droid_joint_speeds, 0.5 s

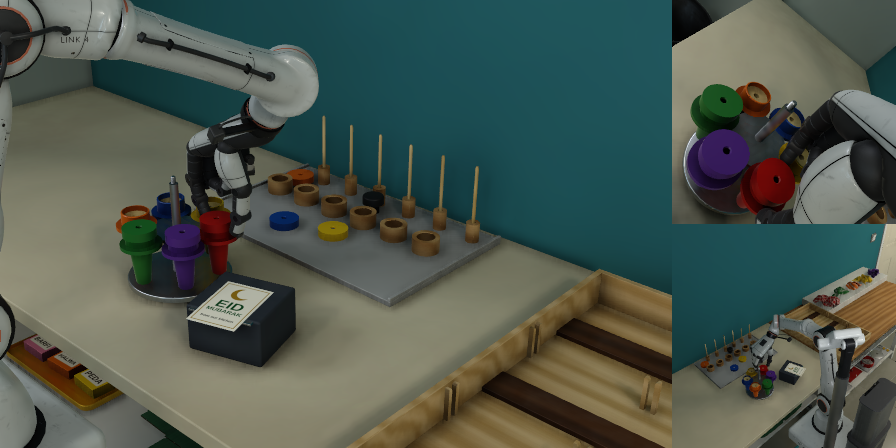R joints 11 9 105 14 90 -138, 526 54 120, 1 4 -100, 6 100 4, 38, tips 22 26 176, 21 107 178, 9 62 105, -14 55 91, -30 57 82. Torso joints 426. Base. Camera -351 -1011 779, 66 61 -44, 68 -73 0

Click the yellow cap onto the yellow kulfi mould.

[0.00, -0.02, -0.09, -0.04, 0.06, 0.07, 0.73, 0.000, 0.000, 0.000, 0.000, 0.000, 0.000, 0.000, 0.000, 0.000, -0.002, 0.003, 0.005, -0.001, -0.002, 0.003, 0.000, 0.000, 0.000, 0.000]
